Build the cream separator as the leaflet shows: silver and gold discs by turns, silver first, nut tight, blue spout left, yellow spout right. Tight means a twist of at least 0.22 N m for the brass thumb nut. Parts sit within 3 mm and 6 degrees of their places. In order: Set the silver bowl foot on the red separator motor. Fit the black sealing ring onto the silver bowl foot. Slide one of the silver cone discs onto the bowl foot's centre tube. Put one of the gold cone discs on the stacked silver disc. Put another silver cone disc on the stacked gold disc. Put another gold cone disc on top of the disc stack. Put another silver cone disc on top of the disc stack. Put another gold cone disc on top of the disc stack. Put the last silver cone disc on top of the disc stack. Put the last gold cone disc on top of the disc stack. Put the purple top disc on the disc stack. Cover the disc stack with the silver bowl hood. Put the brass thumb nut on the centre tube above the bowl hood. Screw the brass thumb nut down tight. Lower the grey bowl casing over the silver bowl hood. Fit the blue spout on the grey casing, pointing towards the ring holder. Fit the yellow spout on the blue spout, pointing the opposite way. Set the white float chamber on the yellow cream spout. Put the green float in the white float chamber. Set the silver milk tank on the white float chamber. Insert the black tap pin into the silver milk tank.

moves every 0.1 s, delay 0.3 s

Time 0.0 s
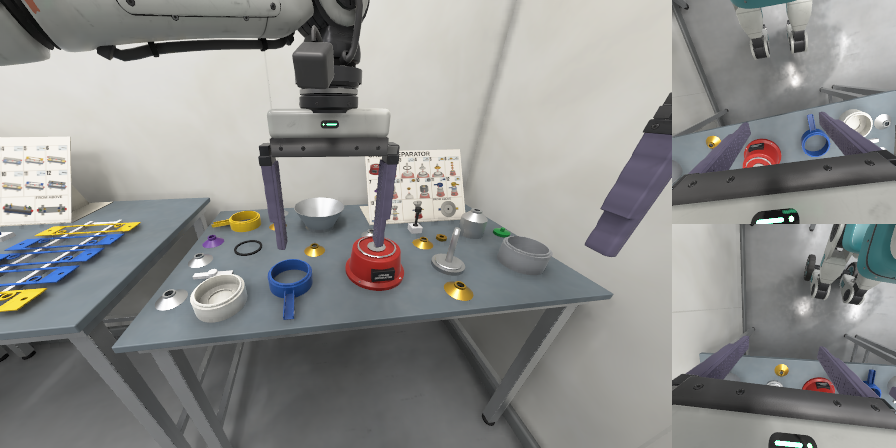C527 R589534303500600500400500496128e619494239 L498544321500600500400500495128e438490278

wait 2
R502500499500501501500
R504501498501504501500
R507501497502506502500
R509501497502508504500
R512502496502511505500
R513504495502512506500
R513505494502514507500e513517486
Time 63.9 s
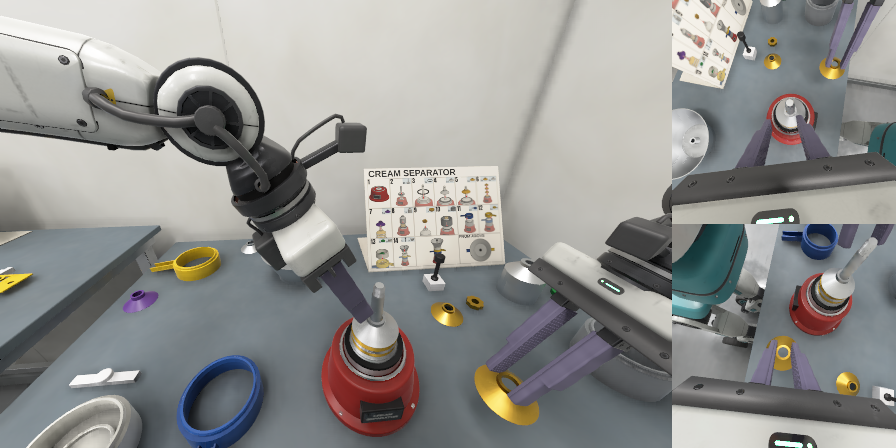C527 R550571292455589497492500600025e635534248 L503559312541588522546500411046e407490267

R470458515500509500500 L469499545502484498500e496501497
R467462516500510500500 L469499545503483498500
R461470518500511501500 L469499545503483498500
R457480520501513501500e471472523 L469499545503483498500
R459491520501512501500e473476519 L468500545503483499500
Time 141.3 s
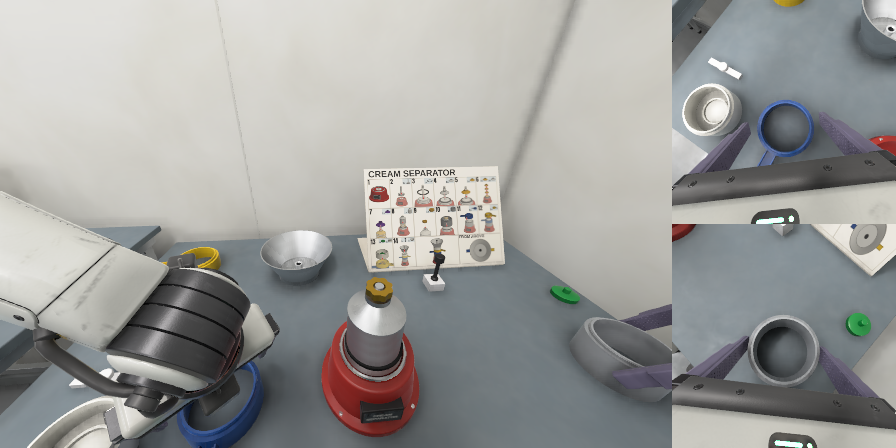C527 R628598314469589533574500568128e637554219 L455591299469589534573500568128e418484267

hold
hold
hold
R500500500500501500493
R498494500500500500504
R494485500
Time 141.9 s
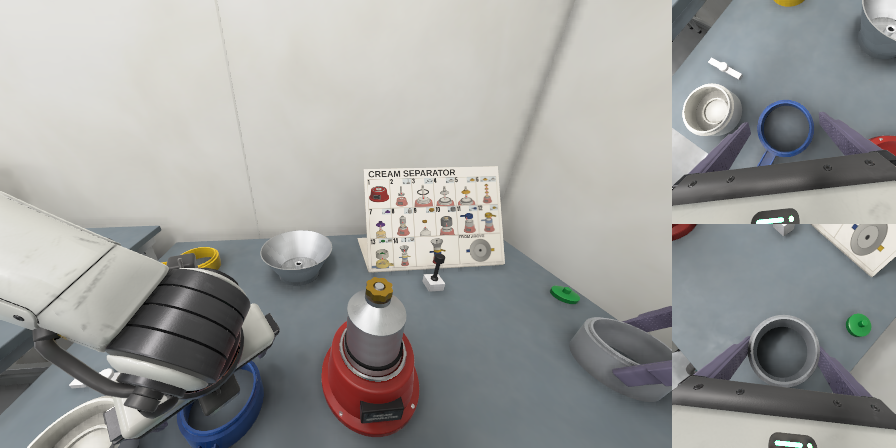C527 R628598314469589533573500568115e637554219 L455591299469589534573500568128e418484267

R485474500e501499507
R474467499500499500500e501498507
R465465498500498500500e501495509
R459465498500498501500e501493511
R457466499500498501500
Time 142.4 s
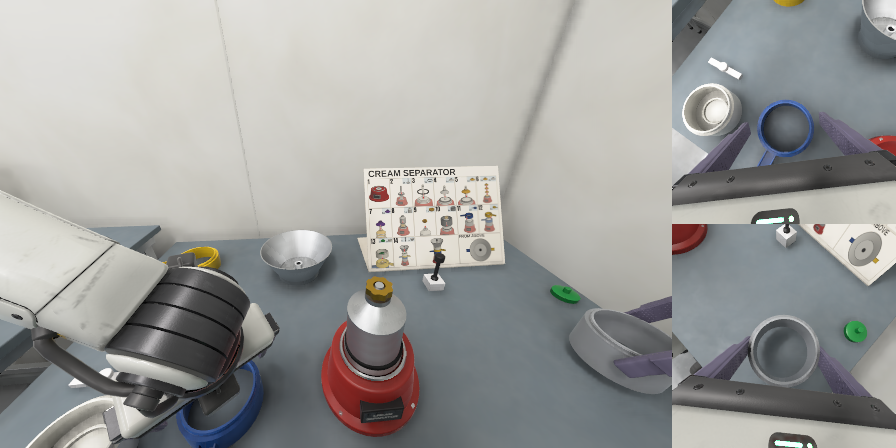C527 R622587314469589533573499568115e637553221 L455591299469589534573500568128e418484267

R457466499500498501500
R457466498500497501500
R457466498
R457467498500498500500
R457467498500498500500
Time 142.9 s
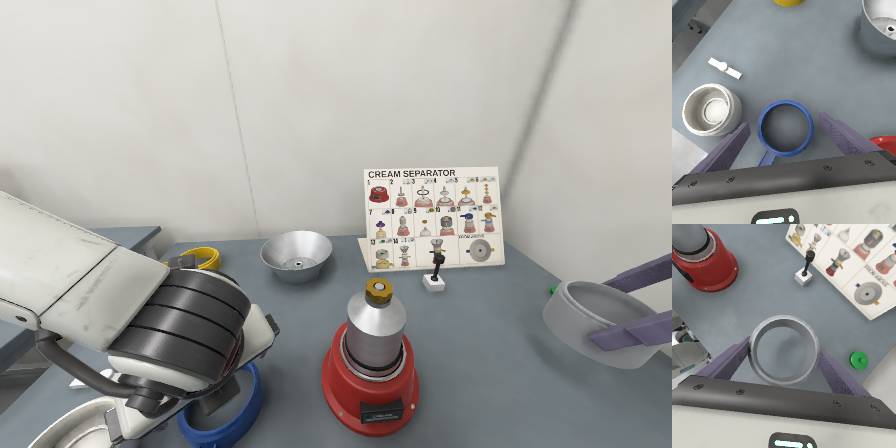C527 R599569313468589532570500571115e638546228 L455592299469589534573500568128e418484267

R458467498500498501500
R458467498500498501500
R456469498500497501500
R453472499e488468523
R451477499500498501500e485467522
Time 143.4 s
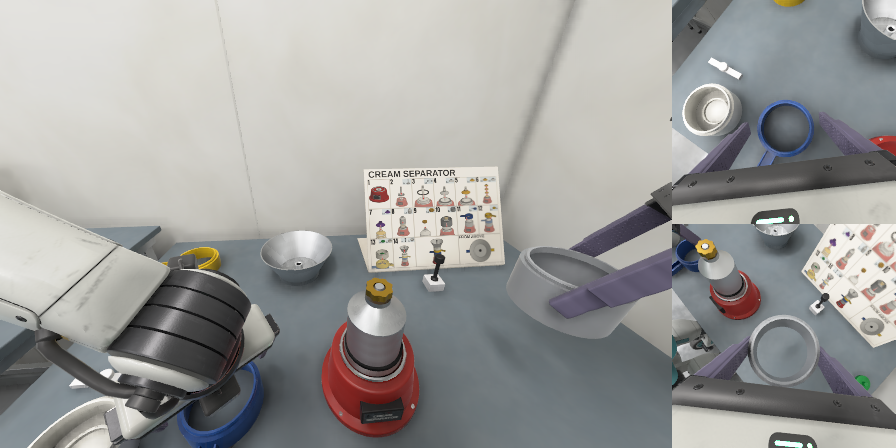C527 R575551312467589531568500573115e636532241 L455592299469589534573500568128e418484267

R449481498501497500500e482467522
R448487498501497500500e480469522
R447493498500497501500e478472522
R446497498e476474522
R446499498500498501500e473475522
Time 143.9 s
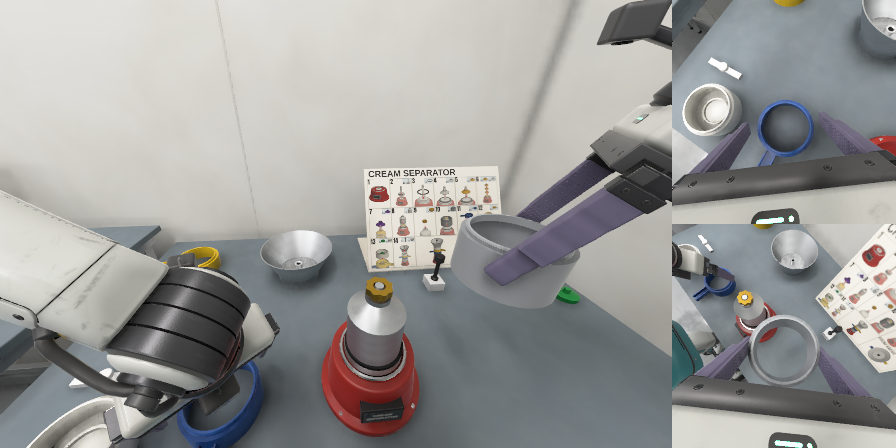C527 R548540311466589529565499576115e627513254 L455591299469589534573500568128e418484267

R450501498500497501500e473478520
R457502498500497501500
R467504499
R479507500501499501500
R489506500
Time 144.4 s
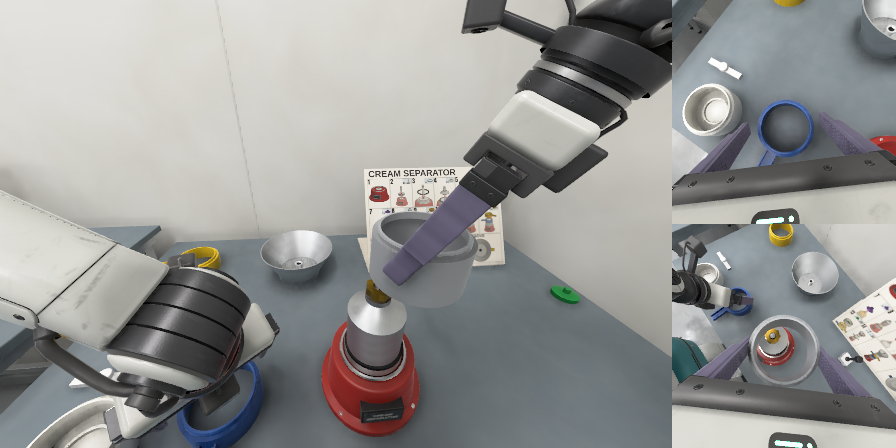C527 R520539310464589527561500579115e612500266 L455591299469589534573500568128e418484267

R496503500
hold
hold
hold
R500509500 L500509500
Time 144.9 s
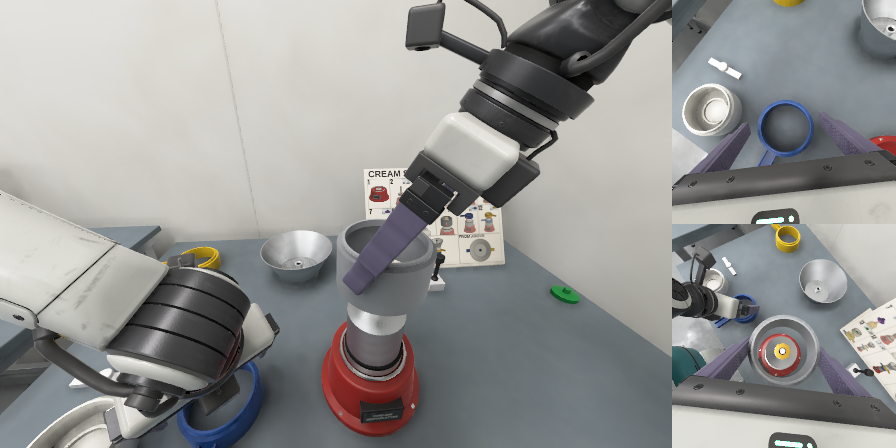C527 R514542310463589527560500580115e608499269 L455591299469589534573500568128e418484267

R499520501 L500517500
R499530501 L500521500
R500536500 L500520500
R500539500e504509504 L500516499
R501539500 L500512499500500500482
R501534499 L500506500
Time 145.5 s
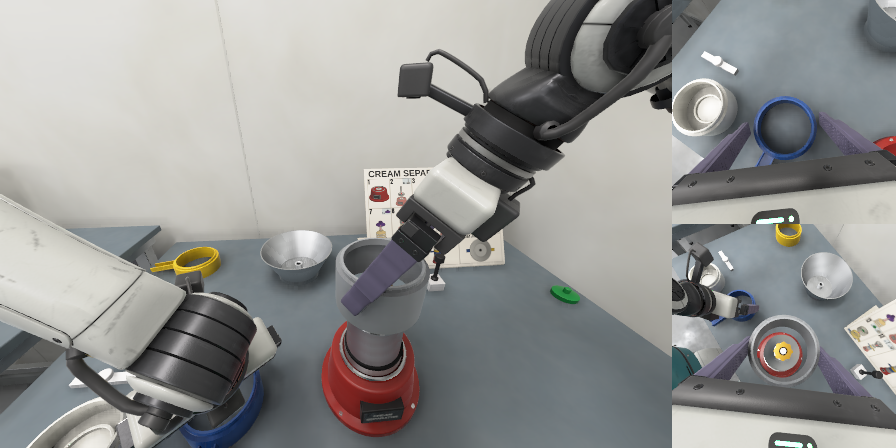C527 R514554310464589528560500580115e610503271 L455599299469589534573500568128e422488272

R500529499
R499520499 L500500500
R500514500
R501512500
R500511500
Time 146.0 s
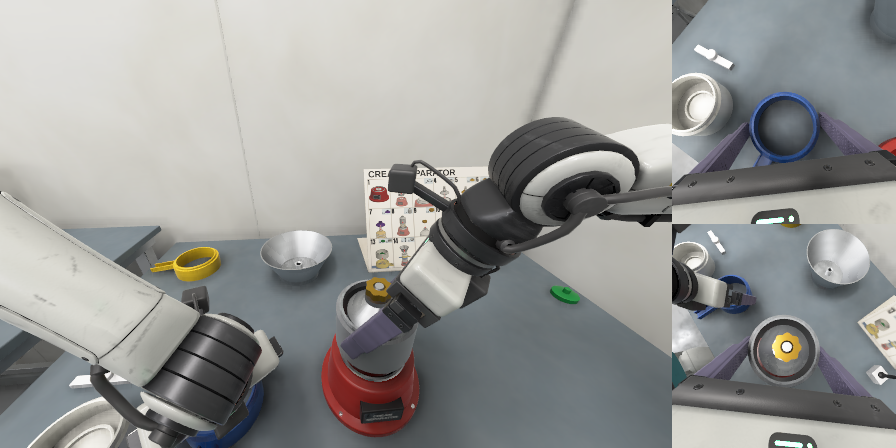C527 R514572310463589528560500580115e611507273 L455603299469589533573500568115e423489274

R500510500 L500500500500500500493
R500508500 L500499500
R500504499 L500491500500500500504
R500501500 L500482500
L500479500
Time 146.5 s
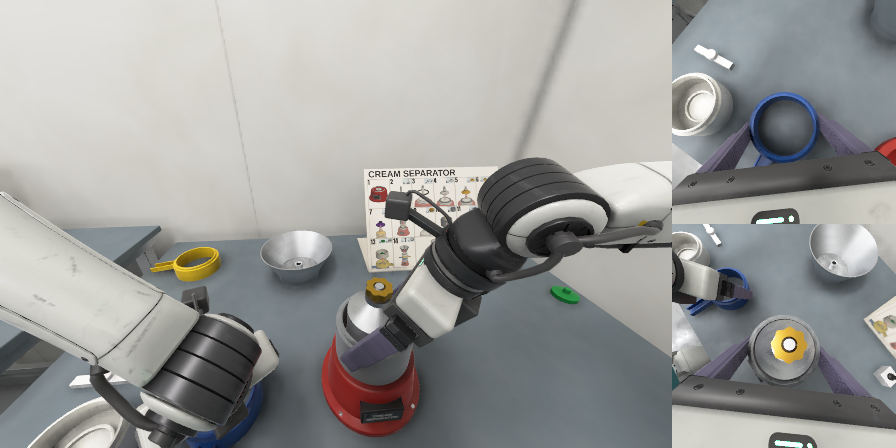C527 R514577310464589527560500580115e611509275 L455603299468589533573500568115e423489274

L500480501
L500488501500500500500
L500496500
hold
hold
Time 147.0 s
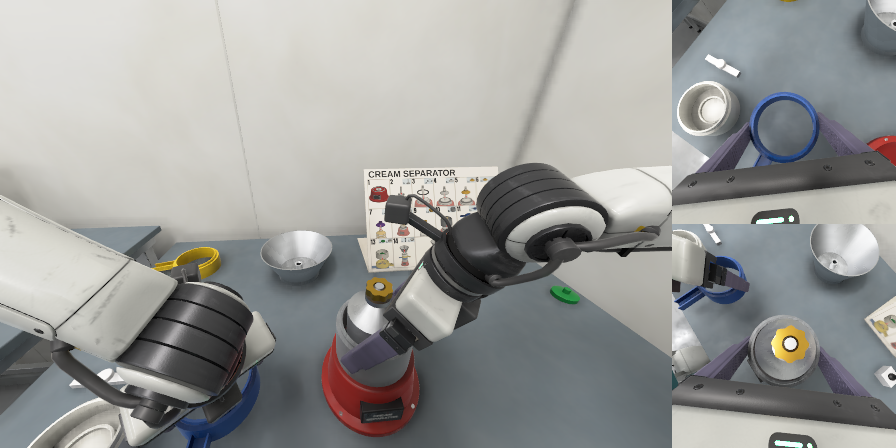C527 R514578310464589528560500580115e611510275 L455594299469589533573500568115e418486269

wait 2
R500501500499500500513 L505489501500503500500
L510477502500507500500e494491485
Re499497499 L515465504500511500500e490489480
R500501500500500500500 L519457505500514500500e487491480
L521451505500516500500e487493481
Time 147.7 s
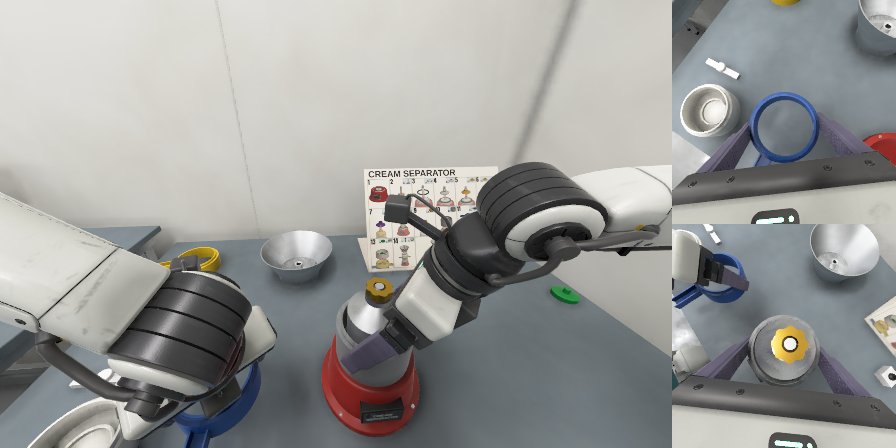C527 R514578310464589527560500580123e611510275 L457589300471589535577500564115e417484266

R500498499 L522450505500516500500e488494483
R505490496 L523450506500516500500e491496486
R511481492 L523452506500517500500e494497490
R518471487 L525458505500518500500
R523464484 L525465505500519500500
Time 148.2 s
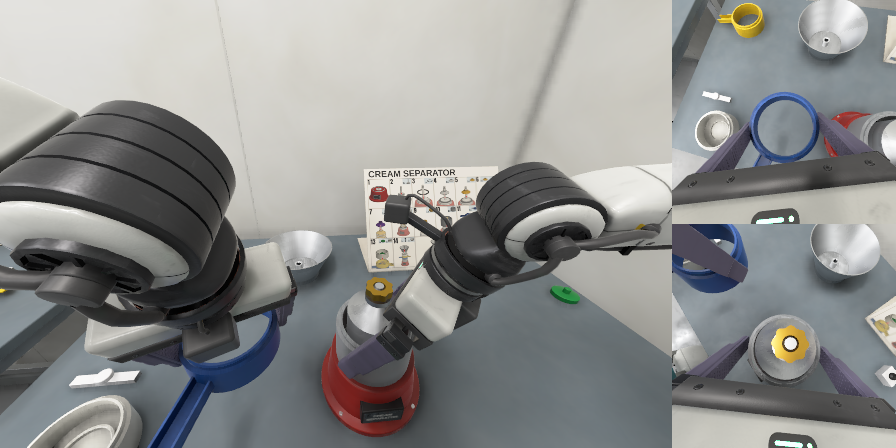C527 R515576309464589527560500580128e612508273 L468563302482589542592500539115e411480256

R528463489 L525474505500519500500
R532467497500501500500 L526482505500518500500
R539479509499503499500 L526490505500518500500
R546491519499504499460 L526496505500519500500
R550498524500504500460e517522480 L526499505501519499500
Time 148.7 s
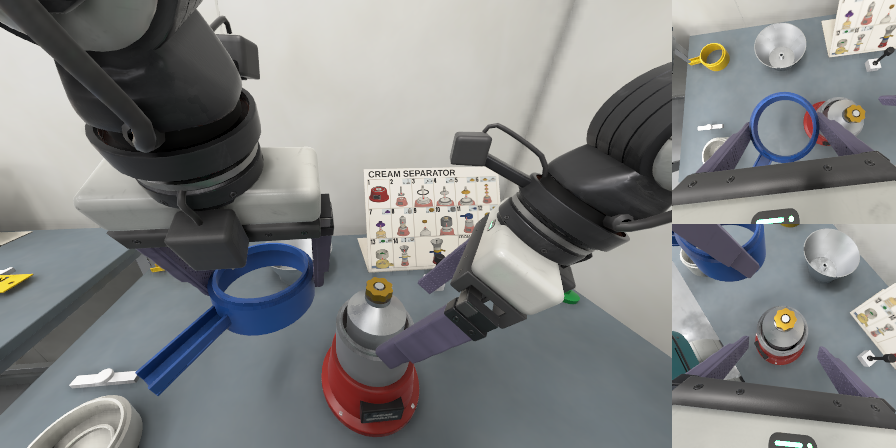C527 R528558304463589528561500579128e623511260 L482545305497589545600501505115e411480257

R551500525500505500460 L526500504500519499500
R551500524500505499460 L526500504500519500500
R551501524500505499460 L525500504500519500500
R551501524500505499461 L525500504500518500500e506507511
R550500524500505499500 L525500503500518500500e507507512
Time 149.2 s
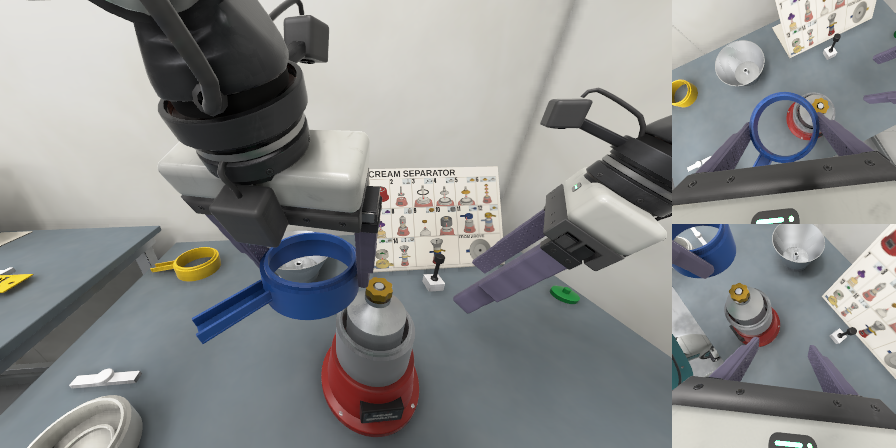C527 R554556315466589530567501574073e632523250 L496544307514589543595501469115e413484264

R550500524500504499500 L525500503500518499500e507509514
R550500524500504499500 L524500504500518499500e507510515
R550501524500505499500 L522502503500517500500
R551501524501505499500 L518504502500514500500
R551500524501505499500 L513506501500510499500
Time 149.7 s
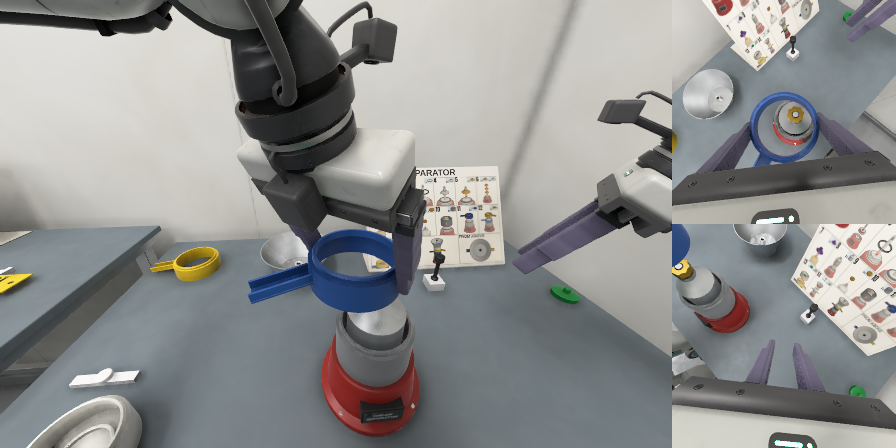C527 R582556328468589532572501569034e634529246 L510544309528589536579500438115e417488271

R550499524500505499500e497494505 L508507501500506499500
R549500524500505499500e495490510 L504505500
R550500525501505499500
R551500525501504499500
R550500524501504499500
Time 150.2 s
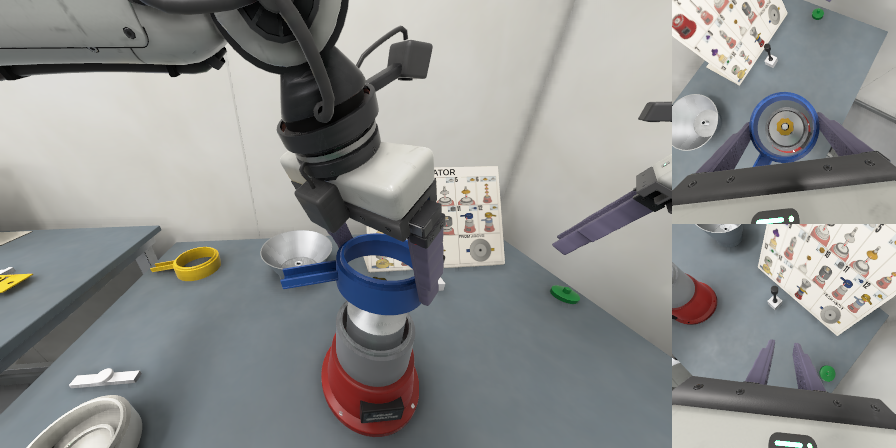C527 R610556341471589535578501563034e633527249 L516547310534589530567500426115e420492276

R549506524500505499500
R546514523500505499500
R538527520501504499500
R529539515501503499500
R517548509
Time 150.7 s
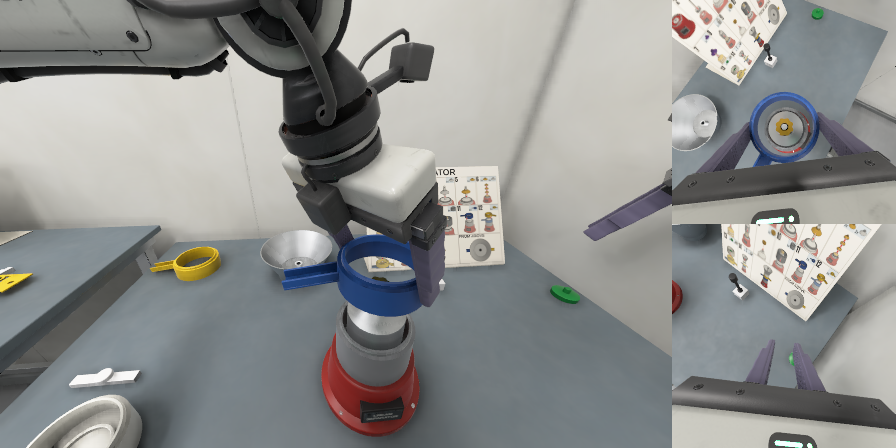C527 R634558352473589536582502557034e628523259 L516547310534589531567500426115e420492276

R506551505
R501548502
R500540501e507513490
R500529500e504507492
R500520500
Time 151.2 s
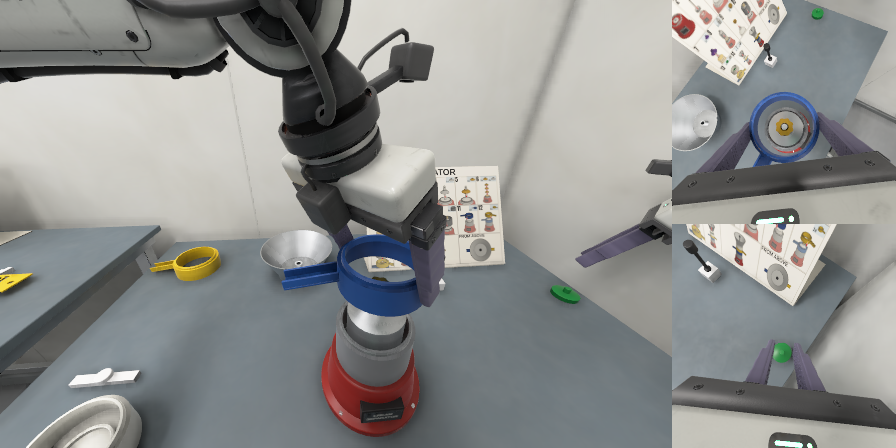C527 R644584357475589538584501555034e627532266 L516547310534589530567500426115e420492276

R500510500
R500503500
hold
hold
L500511501
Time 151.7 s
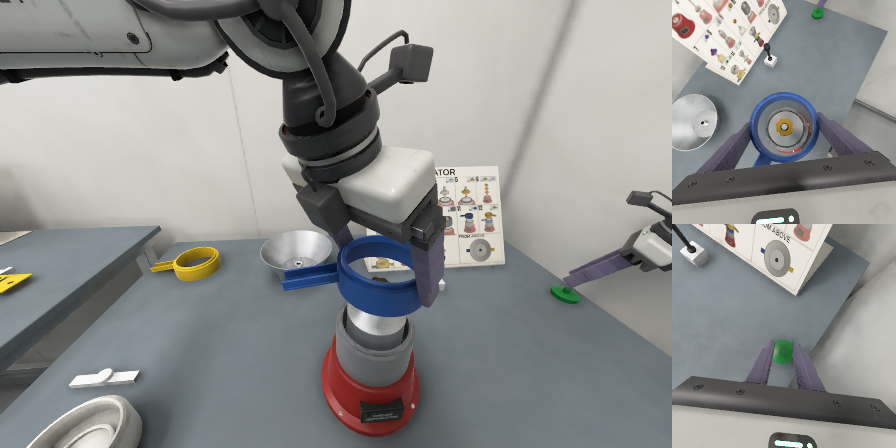C527 R645593357475589538584500555034e628535264 L516547310534589530567500426115e420492276

L499523501
L499533501
L500535500
L500530499
L500522500
L500515500
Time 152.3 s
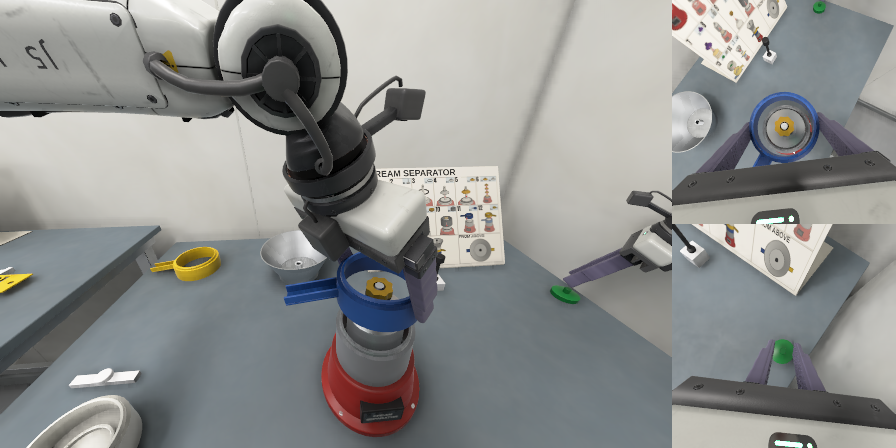C527 R645593357475589538584500555034e628535264 L516558310534589530567500426115e419496279

L499510500e501499500
L499505500e501498499
hold
hold
L500500500500500500500
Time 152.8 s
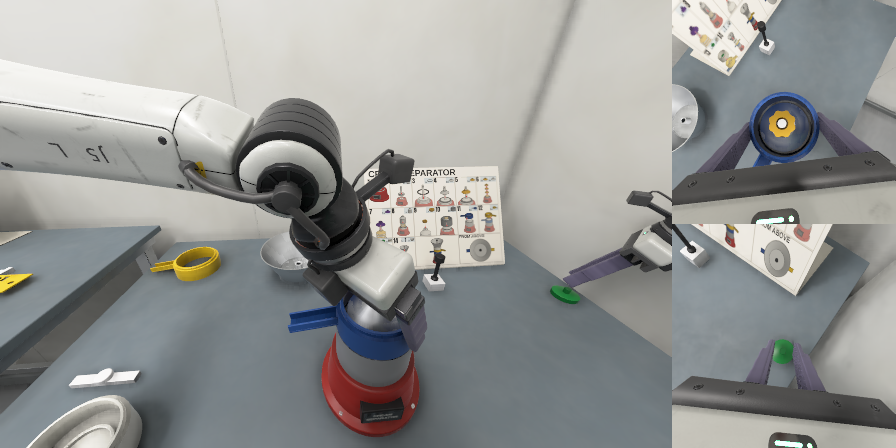C527 R645593357475589538584500555034e628535264 L516568310534589531567500426115e419498280

hold
hold
hold
L500500500500500500513
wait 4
L500491500
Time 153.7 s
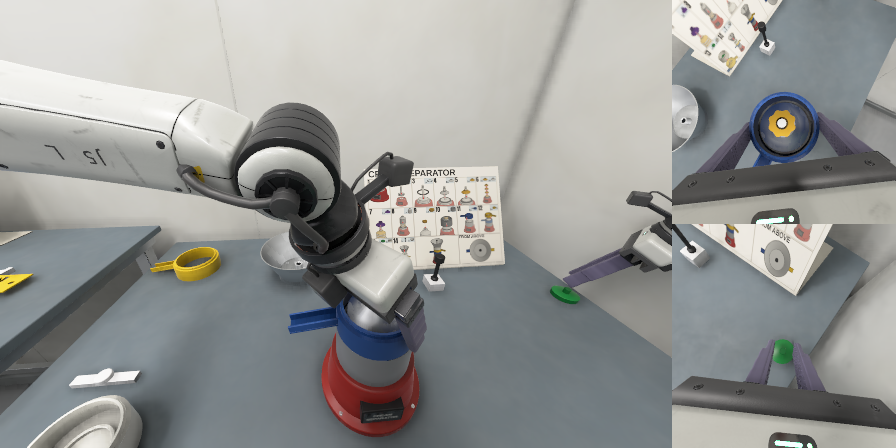C527 R645593357475589538584500555034e628535264 L516568310534589531567500426127e419497280

L500480500
L500467500
L499457500
L489459508500495500500
L475470518501488500500
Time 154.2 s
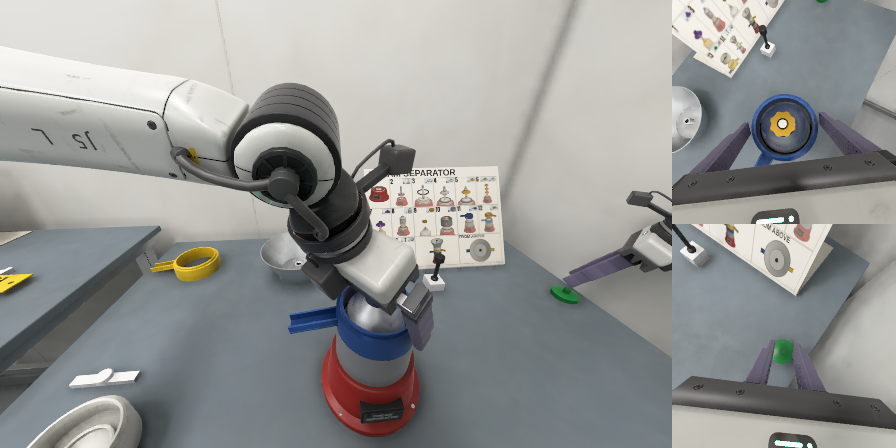C527 R645593357475589538584500555034e628535264 L516562310534589531567500426128e419495278

L466483525502484499500
L463493527502482498500
L461498527502481498500e482498488
L461499527502481499500e485497488
L461499527503482500500
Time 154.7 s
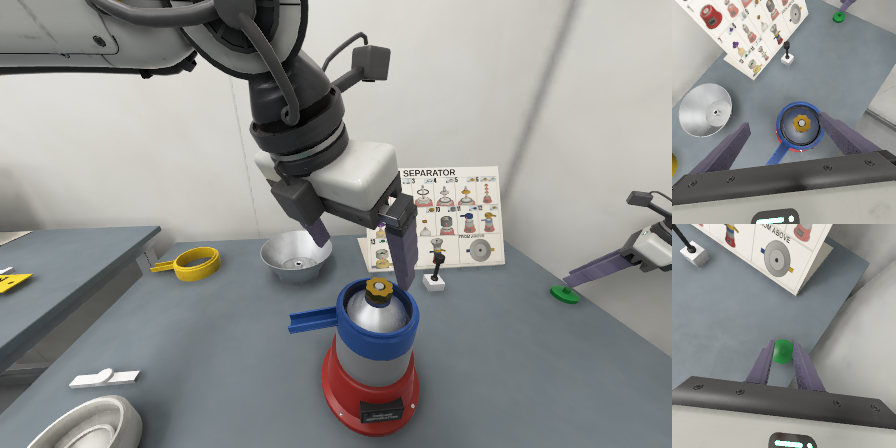C527 R645593357475589538584500555034e628535264 L505546318529588538580500440128e412492273

L461500527502482500500
L460500527502481499500
L460499527503481500500
L461499526503482500500
L461499526503482500500
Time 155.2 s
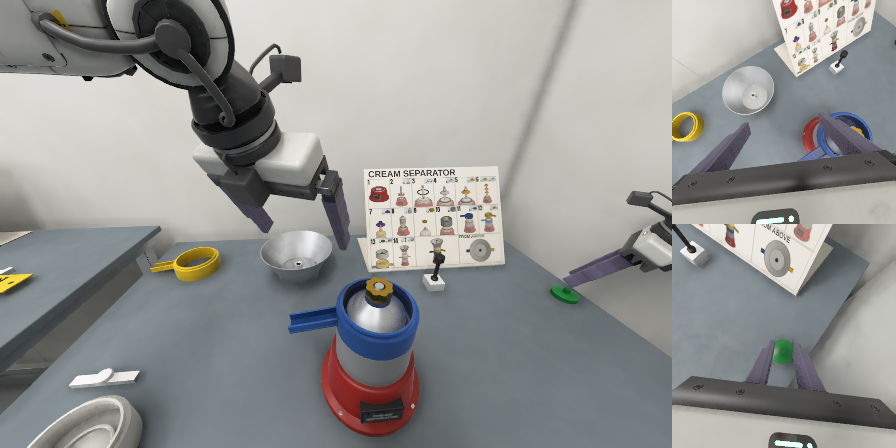C527 R645593357475589538584500555034e628535264 L483545333515586549596500471128e404493268

L460500526503481500500e498498497
L460500525503481501500
L460499525503482501500
L460499525503482501500
L460499525503482501500
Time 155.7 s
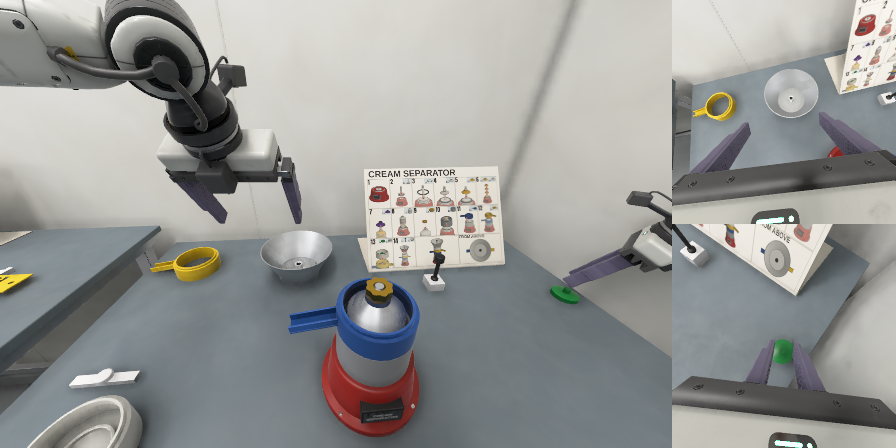C527 R645593357475589538584500555034e628535264 L463545346499583555600500502128e402493267

L461499525503482501500
L460500525502481501500
L460499524502481502500
L460499524503482502500e513502510
L460499524503482502500
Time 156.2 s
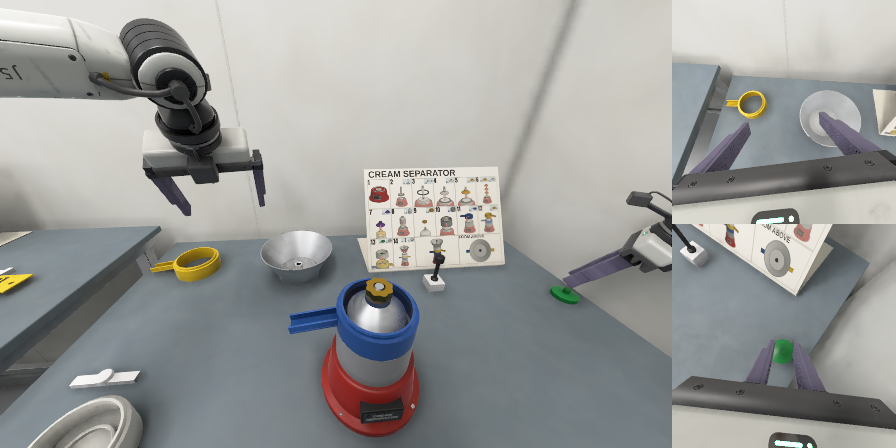C527 R645593357475589538584500555034e628535264 L439545361476580555592500540128e404495270

L460499523503482502500
L461500523502482502500
L461502523502482502500
L461505524503482503500
L464518521502483503500e522531526
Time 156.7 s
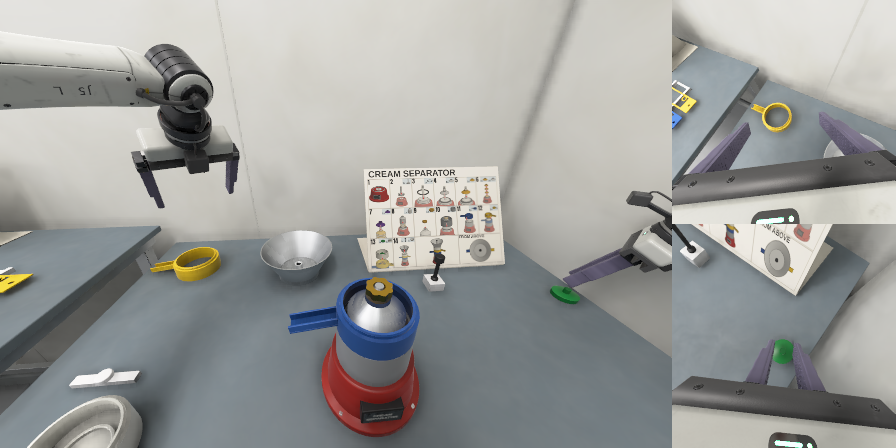C527 R645593357475589538584500555034e628535264 L419544373458578547575500566128e411497276

L470533518502486502500
L479545513501491502500
L490550507501495502500
L497553503e488523505
L499554501e485523503
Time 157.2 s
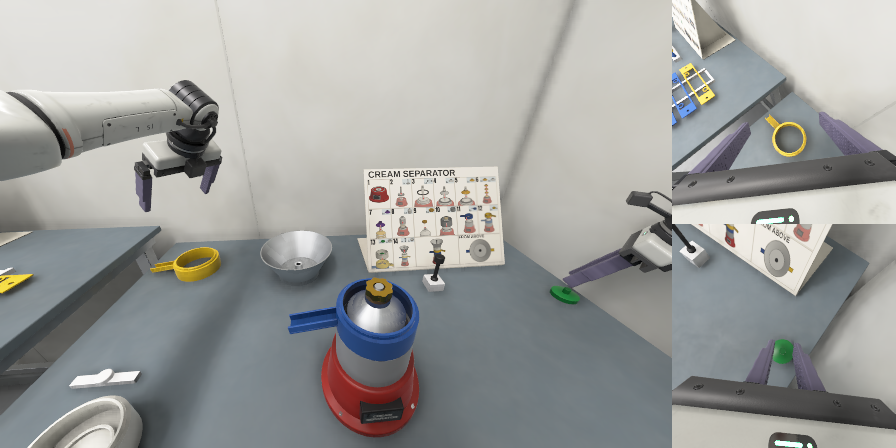C527 R645593357475589538584500555034e628535264 L398555385442575532548500588128e423514291

L500549501
L501541501
L500531500
L500522500
L500511500
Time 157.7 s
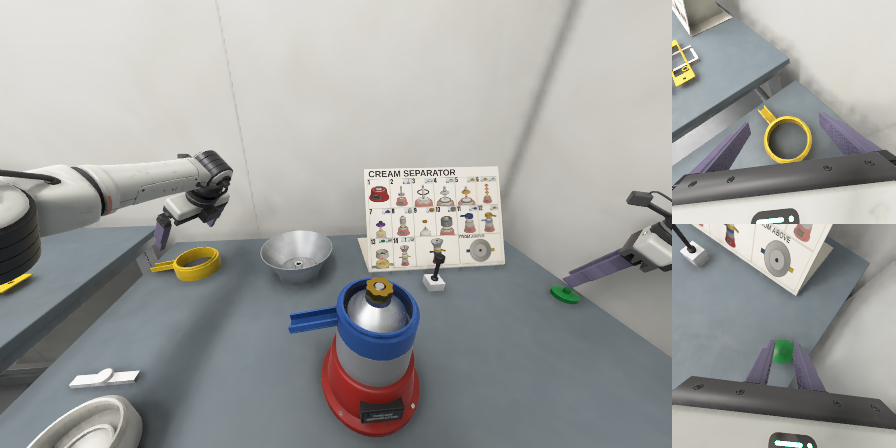C527 R645593357475589538584500555034e628535264 L397582386440574531546500589128e419526293

L501504500
hold
hold
L500508499
L500517499
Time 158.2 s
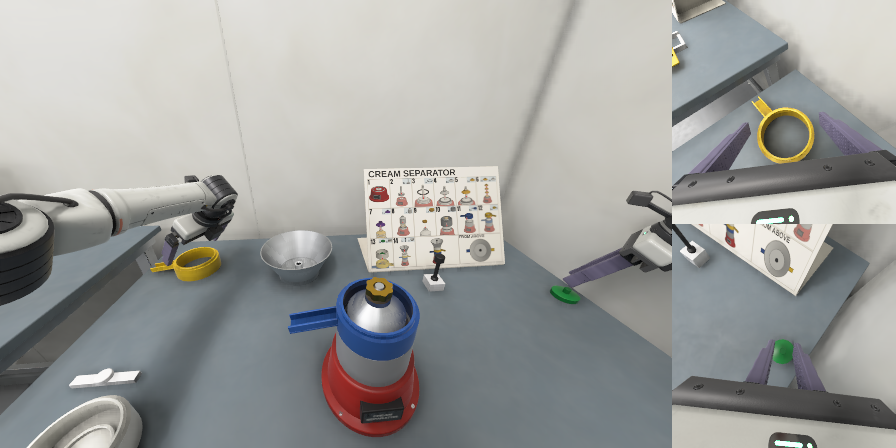C527 R645593357475589538584500555034e628535264 L397590387440574531546500589128e418528294

L499522499
L499520500
L500517500
L500512500
L500506500
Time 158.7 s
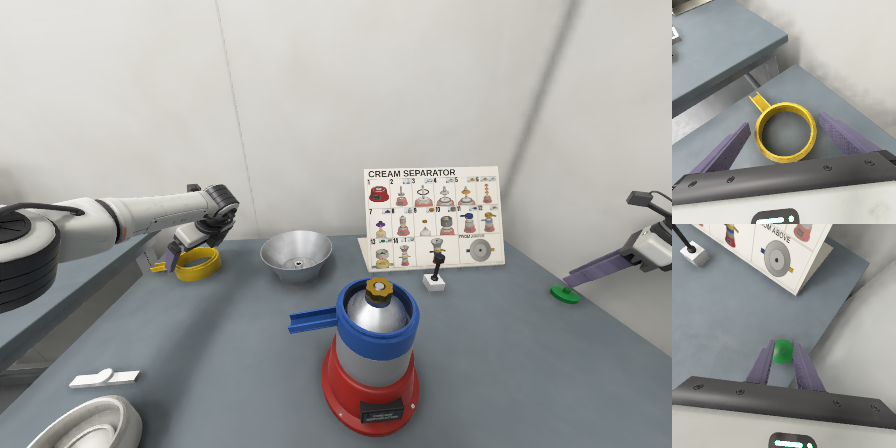C527 R645593357475589538584500555034e628535264 L397598386440574531546500589128e418532294

hold
hold
L501500500500500499482
hold
hold
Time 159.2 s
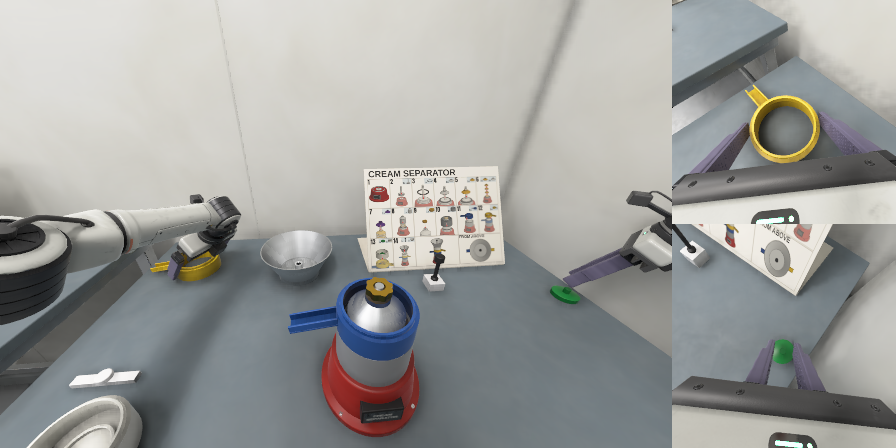C527 R645593357475589538584500555034e628535264 L396602386440574531546500589128e418534295

hold
L500498500
L500491500500500500494
L500482500
L500478500
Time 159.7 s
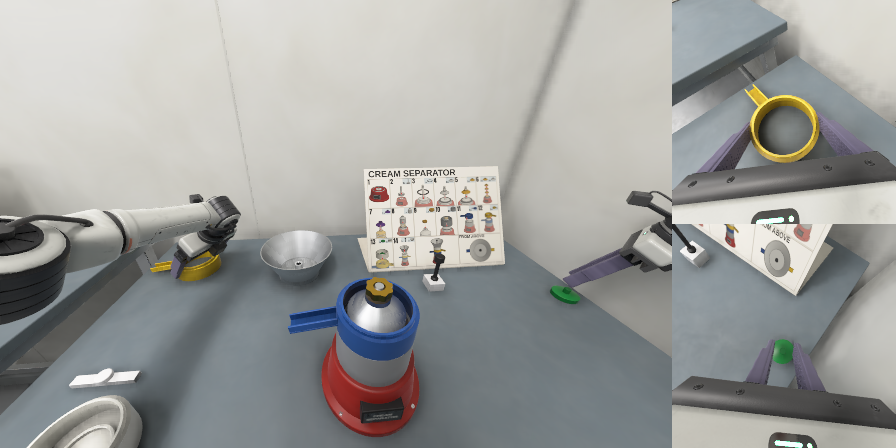C527 R645593357475589538584500555034e628535264 L397602386441574531546500589115e418534295

L499480500
L499488500
hold
L500499500500500501500
hold
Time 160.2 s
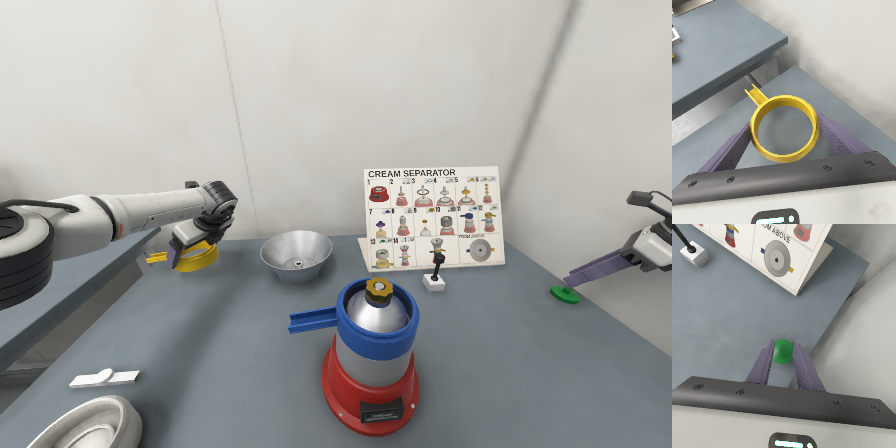C527 R645593357475589538584500555034e628535264 L397593386441575531546500589114e418530294

L501499500500501500500
L505496498500504500500
L510493495500508500500
L516489492500512500500
L521486489500515500500
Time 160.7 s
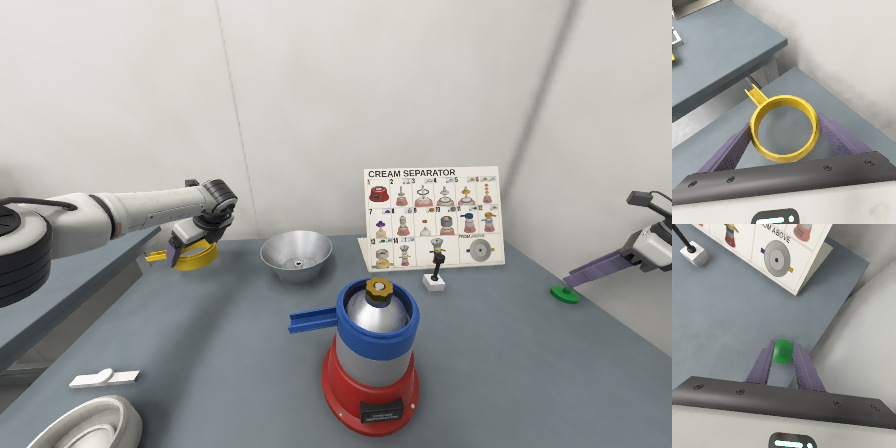C527 R645593357475589538584500555034e628535264 L397592386441574532548500588114e416528293

L524483488500517500500
L525483488499518499500
L525484488499519499500e481482482
L525484487499519500500
L525483487499518500500
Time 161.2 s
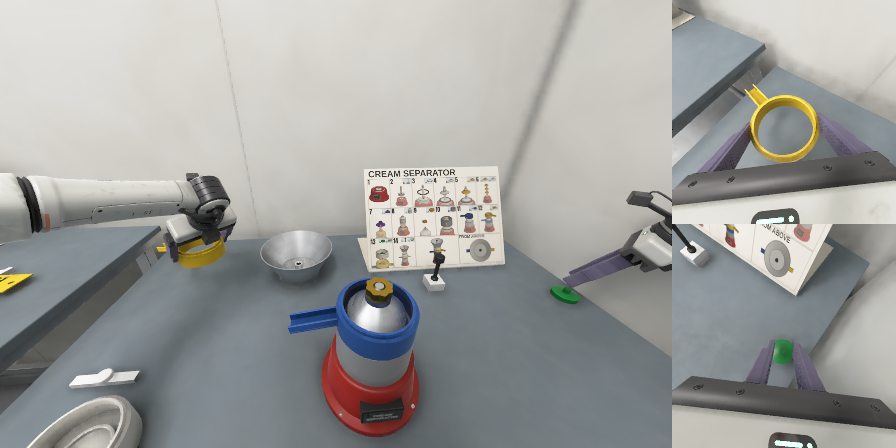C527 R645593357475589538584500555034e628535264 L409584380453574548571500570114e404518284

L526483487500518500500
L526483487500518500500
L526483487500518500500
L526484487499518500500
L526484487499519500500
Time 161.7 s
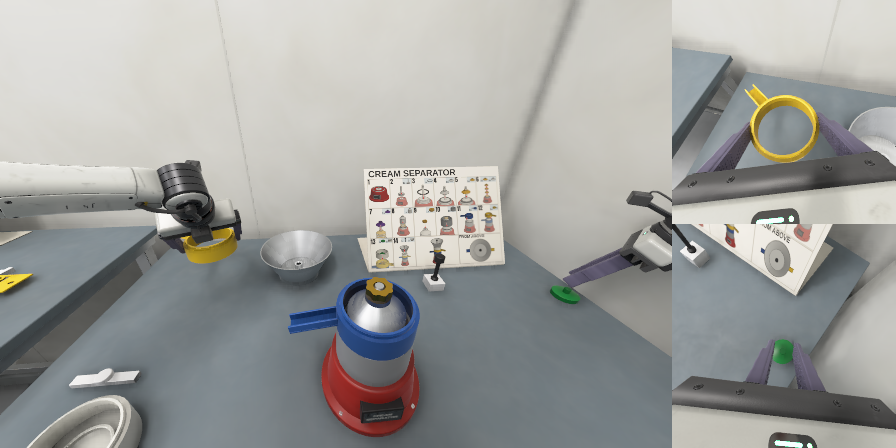C527 R645593357475589538584500555034e628535264 L423575373472574562591500541114e394511275

L526483486500519500500
L525483485500518499500e490496486
L526483486500518499500e492496488
L526483486500518500500
L526483485500518500500
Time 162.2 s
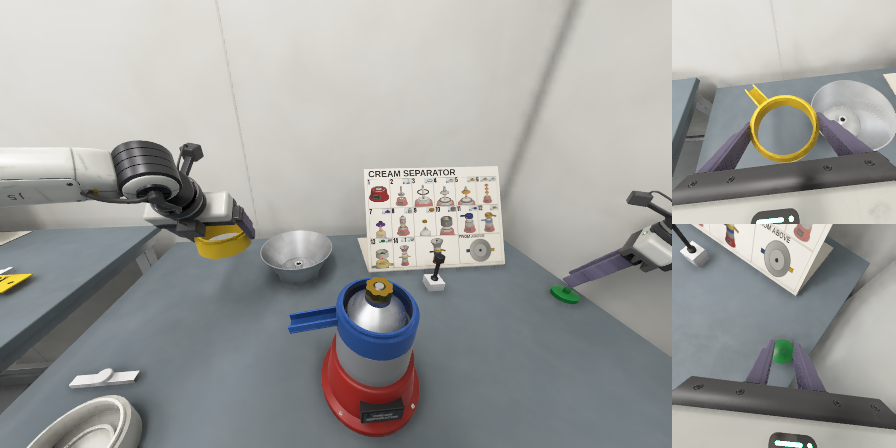C527 R645593357475589538584500555034e628535264 L437566365495574567600500507114e388509267

L526484485499519500500
L526484485500519500500
L526483484500519500500
L526483484500518500500
L525483484500518500500
